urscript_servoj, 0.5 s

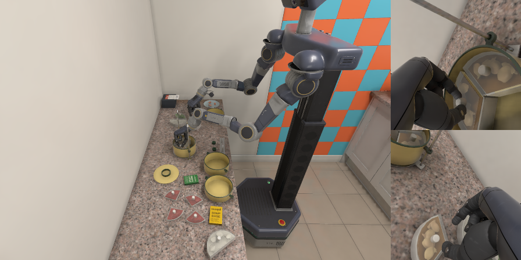R joints 52 31 -59 80 42 -63 -27, 543 -229 110, 0 0 -100, 87 49 0, 16, tips 15 25 124, 15 69 126, 7 43 74, -10 40 66, -21 39 60. L joints -3 38 -42 54 -10 -58 26, 618 58 72, 9 33 -94, -97 26 0, 1, tips 15 -36 123, 17 -59 124, 6 -44 64, -9 -41 57, -21 -41 52. Torso joints 711. Base. Camera 474 1012 872, 4 -81 -58, -100 -3 -3
servoj([0.9076, 0.5404, -1.0218, 1.3885, 0.7357, -1.0947, -0.4748]) # right
rq_move(212) # right
set_thumb([0.015, 0.025, 0.124]) # right
set_index([0.015, 0.069, 0.126]) # right
set_middle([0.007, 0.043, 0.074]) # right
set_ring([-0.010, 0.040, 0.066]) # right
set_little([-0.021, 0.039, 0.060]) # right
servoj([-0.0485, 0.6603, -0.7396, 0.9398, -0.1670, -1.0051, 0.4549]) # left
rq_move(253) # left
set_thumb([0.015, -0.036, 0.123]) # left
set_index([0.017, -0.059, 0.124]) # left
set_middle([0.006, -0.044, 0.064]) # left
set_ring([-0.009, -0.041, 0.057]) # left
set_little([-0.021, -0.041, 0.052]) # left
set_torso([0.711])
set_base([0.000, 0.000, 0.0000])

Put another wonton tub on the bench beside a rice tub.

servoj([0.9087, 0.5395, -1.0221, 1.3900, 0.7352, -1.0953, -0.4749]) # right
rq_move(213) # right
set_index([0.015, 0.068, 0.126]) # right
set_middle([0.007, 0.043, 0.073]) # right
servoj([-0.0340, 0.6768, -0.7234, 1.0421, -0.1391, -1.1076, 0.3980]) # left
rq_move(255) # left
set_thumb([0.016, -0.041, 0.121]) # left
set_index([0.017, -0.054, 0.122]) # left
set_middle([0.006, -0.045, 0.062]) # left
set_ring([-0.010, -0.043, 0.056]) # left
